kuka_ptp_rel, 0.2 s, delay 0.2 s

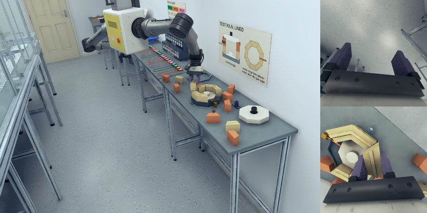R joints 13 103 -59 131 70 -65 8, 191 -500 971, -26 -16 -95, -52 85 0, 31. L joints -52 44 32 121 52 -81 31, 170 522 882, 0 0 -100, 50 -87 0, 94. Torso joints 446. Base. Camera -732 -1691 1636, 42 77 -48, 84 -53 -12

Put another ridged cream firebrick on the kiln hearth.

R: PTP_REL {A1 -0.59, A2 -1.79, A3 -0.36, A4 -1.56, A5 -1.28, A6 0.22, A7 0.13}
R: GRIP(21.6)
L: PTP_REL {A1 -0.01, A2 0.02, A3 0.06, A4 -0.03, A5 0.03, A6 0.00, A7 -0.04}
